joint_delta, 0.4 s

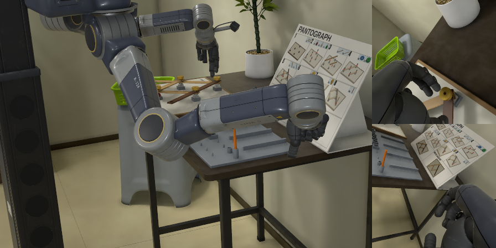R joints 87 59 -44 58 93 -109 -73, 360 -522 134, 6 30 -95, 70 67 26, 16, tips 18 25 107, 17 69 107, 6 43 74, -10 40 66, -22 39 60. L joints 38 69 -76 70 29 -92 83, 618 323 91, 0 0 -100, -55 -84 0, 39, tips 15 -20 125, 24 -73 126, 6 -74 125, -10 -40 66, -21 -39 60. Torso joints 502. Base. Camera -366 -1539 629, 40 86 -33, 90 -44 -6

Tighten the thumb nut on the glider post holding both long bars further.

R500500500500500500500501t500500500i500500501m500500500r500500499l500501500 L418517523372494444617501t500500500i500500500m501499501r500500500l500500500 B500500500
